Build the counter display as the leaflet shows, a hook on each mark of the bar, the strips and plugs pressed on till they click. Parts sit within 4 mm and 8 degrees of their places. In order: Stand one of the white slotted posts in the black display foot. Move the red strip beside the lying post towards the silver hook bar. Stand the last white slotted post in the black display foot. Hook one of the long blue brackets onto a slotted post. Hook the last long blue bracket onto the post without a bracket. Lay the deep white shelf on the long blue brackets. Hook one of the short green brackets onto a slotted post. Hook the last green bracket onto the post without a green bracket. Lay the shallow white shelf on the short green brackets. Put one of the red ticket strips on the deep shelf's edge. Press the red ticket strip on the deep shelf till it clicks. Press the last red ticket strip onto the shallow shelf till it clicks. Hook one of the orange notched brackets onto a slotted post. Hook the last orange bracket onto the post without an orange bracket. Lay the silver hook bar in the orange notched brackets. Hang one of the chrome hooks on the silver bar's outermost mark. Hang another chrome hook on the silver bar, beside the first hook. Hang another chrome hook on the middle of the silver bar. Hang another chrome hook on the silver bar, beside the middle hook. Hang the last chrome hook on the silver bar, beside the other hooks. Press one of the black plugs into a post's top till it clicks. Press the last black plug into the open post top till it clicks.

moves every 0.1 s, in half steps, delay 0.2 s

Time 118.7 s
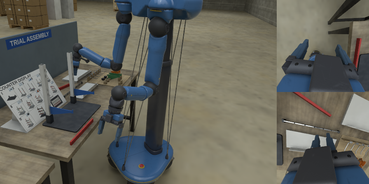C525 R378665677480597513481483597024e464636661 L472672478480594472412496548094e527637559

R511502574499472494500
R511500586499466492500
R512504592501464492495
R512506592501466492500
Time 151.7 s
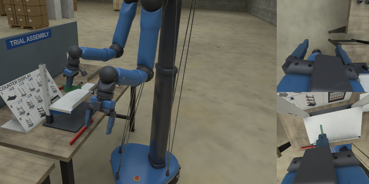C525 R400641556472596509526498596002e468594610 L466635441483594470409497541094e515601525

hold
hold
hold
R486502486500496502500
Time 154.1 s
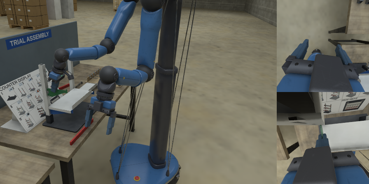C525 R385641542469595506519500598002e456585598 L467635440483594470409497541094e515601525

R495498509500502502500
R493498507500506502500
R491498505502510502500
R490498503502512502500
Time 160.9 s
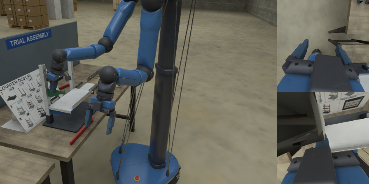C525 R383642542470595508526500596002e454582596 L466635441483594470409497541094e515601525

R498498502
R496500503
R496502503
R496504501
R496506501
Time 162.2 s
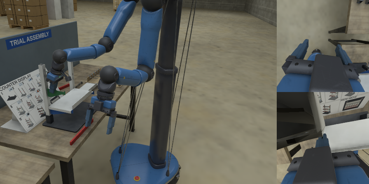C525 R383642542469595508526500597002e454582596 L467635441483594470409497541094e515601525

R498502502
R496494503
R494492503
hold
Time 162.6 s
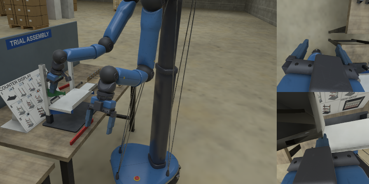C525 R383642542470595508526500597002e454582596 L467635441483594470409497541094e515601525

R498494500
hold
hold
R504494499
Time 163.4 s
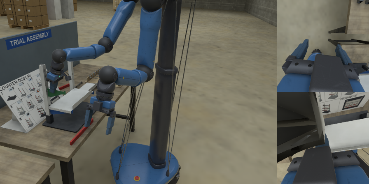C525 R383642542471595508526500597002e455583596 L466635441483594470409497541094e515601525

R550492535500500498500
R546494538
R534494531
R518498516
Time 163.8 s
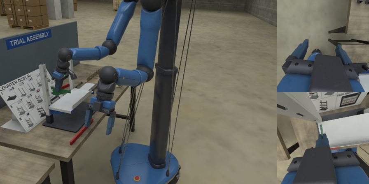C525 R391640545470595508526500597002e460588601 L467635441483594470409497541094e515601525

hold
hold
hold
R486502484
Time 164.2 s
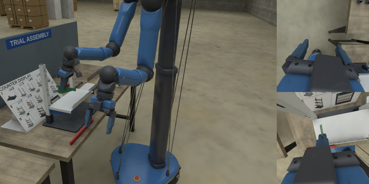C525 R396639549471595508526500597002e464591605 L466635441483594470409497541094e515601525

R472506470498500498500
R465506461
R464506463498500498500
R470504480
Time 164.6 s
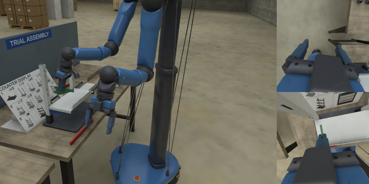C525 R393640545471596508526500597002e461588601 L467635441483594470409497541094e515601525

R478502497
R487500504500500500500
hold
hold
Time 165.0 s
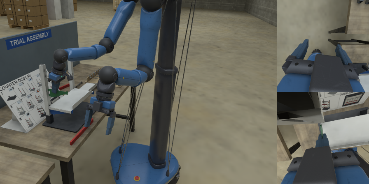C525 R386642541473596507526500597002e455583596 L466635440483594470409497541094e515601525

R502498500
hold
R498498500
hold
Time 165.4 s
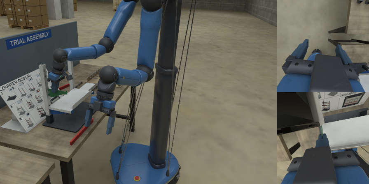C525 R386642541473596508526500597002e455583596 L466635441483594470409497541094e515601525

R496498501
hold
R496498501
hold
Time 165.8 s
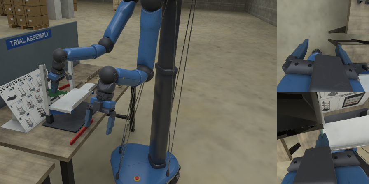C525 R385642541473596508526500597002e454583596 L466635441483594470409497541094e515601525

R496498501
hold
hold
R496500501
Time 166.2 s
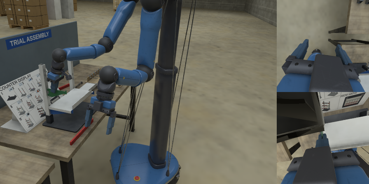C525 R385642541473596508526500597002e454583596 L467635441483594470409497541094e515601525

R496498501
hold
R494500501
R494500499
R496496501
hold
R496498503
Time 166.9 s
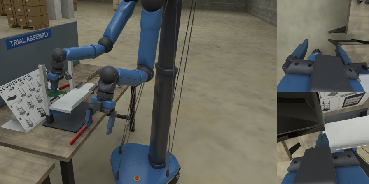C525 R385642541474596508526500596002e454582596 L467635441483594470409497541094e515601525

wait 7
R494500503
R496500503
hold
R495502505
R495504505
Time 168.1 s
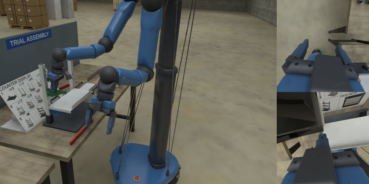C525 R385641541474596507526500597002e454582596 L467635441483594470409497541094e515601525

R496504501
R498500500
R500496500498500500500
R500496500
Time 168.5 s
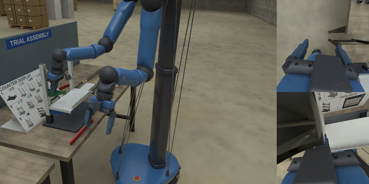C525 R384642542473596508526500597002e454583596 L466635441483594470409497541094e515601525

R498498500
R496498499
R496498501
R496500501
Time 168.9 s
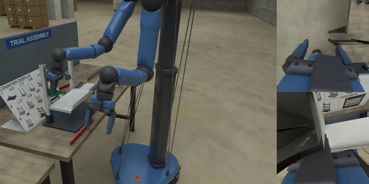C525 R383642542473596507526501597002e454583596 L466635441483594470409497541094e515601525

R496500501
R496498501
hold
R496498501500500500500
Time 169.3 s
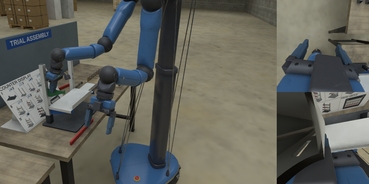C525 R382642542473596507526501597002e453582596 L467635441483594470409497541094e515601525

hold
R494500503500500500500
hold
R494500503500500498500
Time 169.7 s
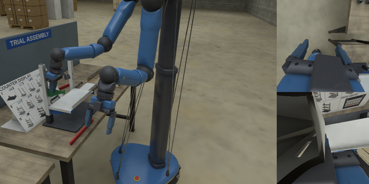C525 R382642542474596506526501597002e452582596 L467635441483594470409497541094e515601525

hold
hold
R496500501
R498500502500500500500
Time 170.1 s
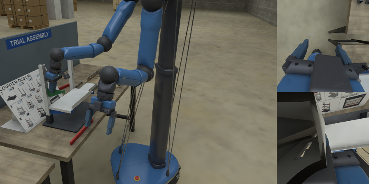C525 R382642542475597506526500597002e452581596 L467635441483594470409497541094e515601525

hold
R498500502
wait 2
R496500501502500502500
R496502503501502504500
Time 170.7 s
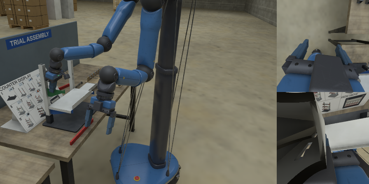C525 R382642542475597506526500597002e452581596 L467635441483594470409497541094e515601525

R494502503
R494504503
R494508503
R494510503
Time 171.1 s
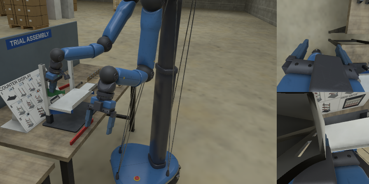C525 R382642542474596507527500596002e452581596 L467635441483594470409497541094e515601525

R494514503
R496518503
R498518504
R498518504
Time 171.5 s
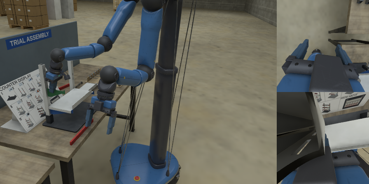C525 R382642542473596507527500596002e452581595 L467635441483594470409497541094e515601525

hold
R498516504
R498514504
hold
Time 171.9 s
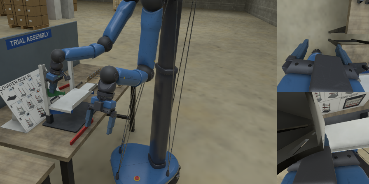C525 R382643542473596507527500596002e452582595 L467635441483594470409497541094e515601525

R498512504
R496504503
R496496503
R496494503
hold
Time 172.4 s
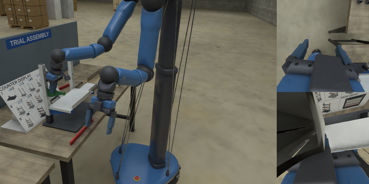C525 R382643542474596507527500596002e452582596 L467635441483594470409497541094e515601525

hold
R502494498
R510494497
R517494496
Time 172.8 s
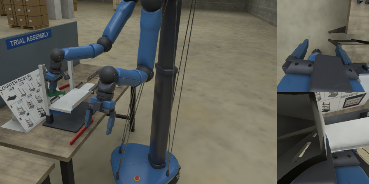C525 R383642542475596507527500596002e452582596 L466635441483594470409497541094e515601525

R524494499
R539490513
R553488531
R550492535
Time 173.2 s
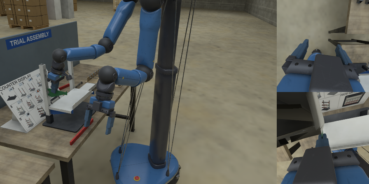C525 R386642542474596507527500596002e455583596 L466635441484594470409497541094e515601525

R537492529
R518496516
hold
hold
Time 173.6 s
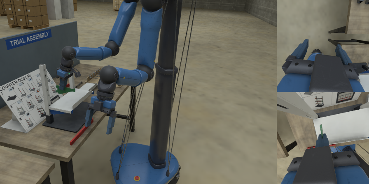C525 R396640548473596507527501596002e463590604 L467635441483594470409497541094e515601525

hold
hold
R502498502
R493502495500500498500
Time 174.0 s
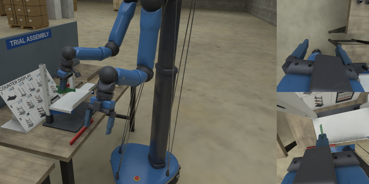C525 R396640548474596507527500596002e463590604 L466635441483594470409497541094e515601525

R478506483499500496500
R467508476497500494500
R463508471497500494500
R467504476
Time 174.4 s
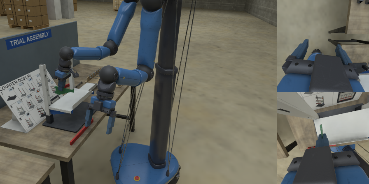C525 R393641546476597507527500596002e461589602 L467635441483594470409497541094e515601525

R472500484498498498500
R483498494
R494498499500500500500
hold
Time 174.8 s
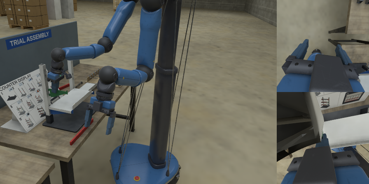C525 R386642541479598506526500597002e453583596 L466635441483594470409497541094e515601525

hold
hold
R500500500
R498500502
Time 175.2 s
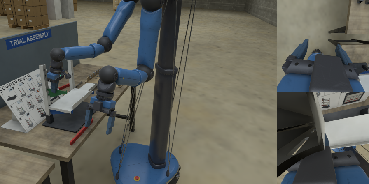C525 R385642541479598506526500596002e453582596 L466635441483594470409497541094e515601525

R496498501
R496498501
R496498501
R496498501
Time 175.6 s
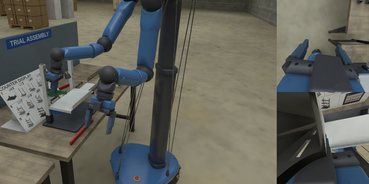C525 R385642541479598506526500596002e452582596 L466635441483594470409497541094e515601525

R496498501
hold
R496498501
R496498501
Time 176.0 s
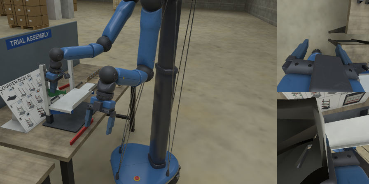C525 R384642542479598506526500596002e452581596 L466635441483594470409497541094e515601525

R496498501
hold
R498498502
R496498501
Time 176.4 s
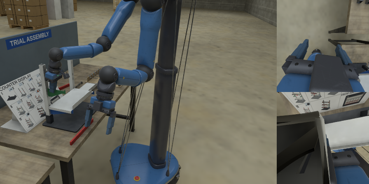C525 R383642542479598506526500596002e451581596 L466635441483594470409497541094e515601525

R496498501
R496498501
hold
hold
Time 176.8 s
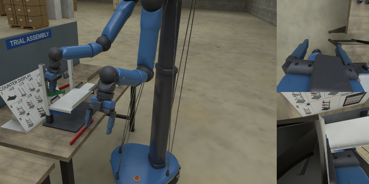C525 R382642542479598506526500597002e451580595 L467635441483594470409497541094e515601525

R496500501
hold
R496498501
hold
R494500499
R496498501
R496496503
hold
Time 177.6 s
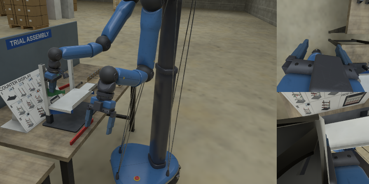C525 R382642542480598506526500596002e450580595 L467635441483594470409497541094e515601525

hold
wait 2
R496498501
R496498501500500500500
hold
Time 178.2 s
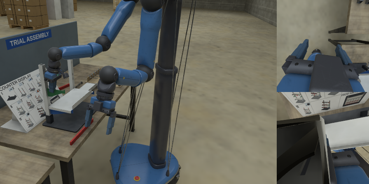C525 R382642542480598505526500597002e450580595 L467635441483594470409497541094e515601525

R496498503
R497498506
hold
R496500503500502500500
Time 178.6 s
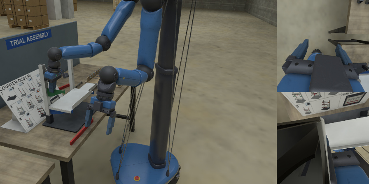C525 R382642542480598505526500597002e450580595 L467635441483594470409497541094e515601525

R496502503
R496504503
R496504501
R496504499500500500500
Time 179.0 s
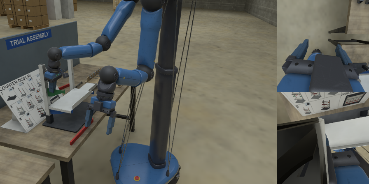C525 R382642542480598505526500597002e450580596 L467635441483594470409497541094e515601525

R494504499
R494500499
R494498499
R496498501
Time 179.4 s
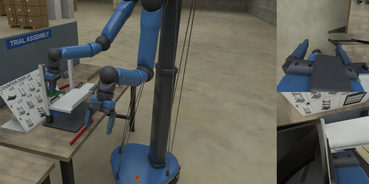C525 R382643542481598505526500597002e450580595 L467635441483594470409497541094e515601525

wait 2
R496498503502500502500
hold
R496496501
R494494501
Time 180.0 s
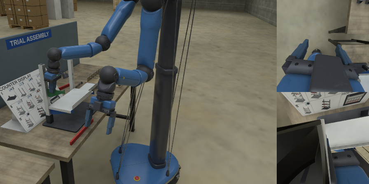C525 R382642542481598505526500597002e450580595 L467635441483594470409497541094e515601525

R494492501
R496490501
hold
R494488501
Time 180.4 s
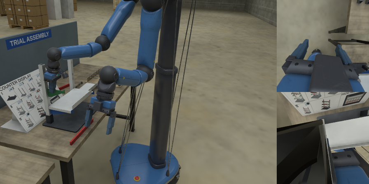C525 R382642542481598506526499597002e450580595 L467635441483594470409497541094e515601525

R496490503
R496494503
R496498501
R494498501
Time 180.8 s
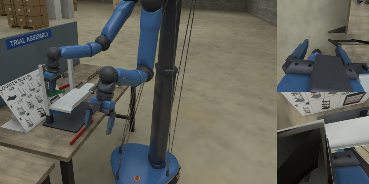C525 R382642542482598505526499597002e450580595 L466635441483594470409497541094e515601525

hold
R494496503
R496494503
hold
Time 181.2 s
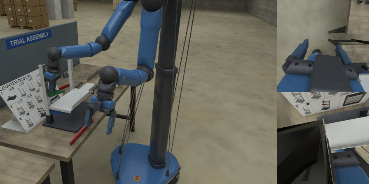C525 R382642542481598506526500597002e450580595 L467635441483594470409497541094e515601525

R495494505
hold
R496496503
R496496503500502502500
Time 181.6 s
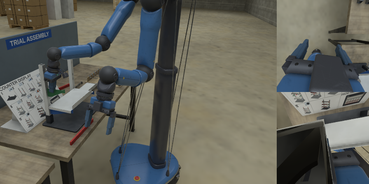C525 R382642542481598505526500597002e450580595 L466635441483594470409497541094e515601525

R494498501
R494498501499500504500
R496498503498500504500
hold
R495498505
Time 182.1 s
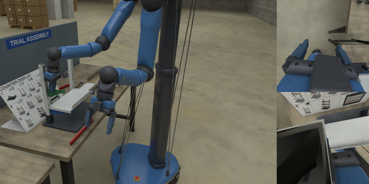C525 R382642542481598505526500597002e450580596 L467635441483594470409497541094e515601525

R495500505
hold
R495502505
R495504505
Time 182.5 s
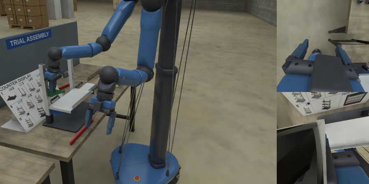C525 R382642542481598503526502597002e450581596 L467635441483594470409497541094e515601525

R496504503
R494506503
R494506501
R494502499
R494500499
